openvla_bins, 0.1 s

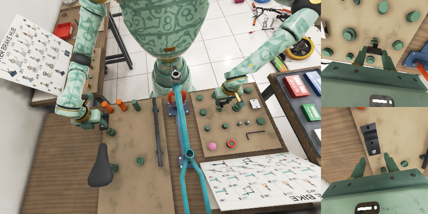R -294 90 701, 13 45 88, 99 -15 -7, 54. L 318 -25 755, 13 43 90, -99 14 7, 43. Base. Camera 787, -13 -43 -90

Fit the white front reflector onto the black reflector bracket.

128 128 128 128 128 128 125 121 121 119 128 128 128 76 128 128 128
